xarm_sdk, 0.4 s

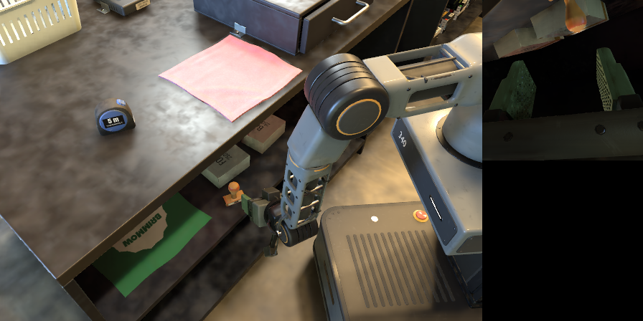R 471 -81 521, 33 -77 -54, 94 29 17, 63. Camera 547 485 1322, -4 -66 -75, -100 7 -1
arm.set_servo_cartesian([470.8, -80.7, 521.3, 162.8, 55.2, 92.6])
arm.set_gripper_position(570)

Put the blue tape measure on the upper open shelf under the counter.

arm.set_servo_cartesian([456.6, -51.9, 579.4, 151.4, 44.7, 59.2])
arm.set_gripper_position(597)
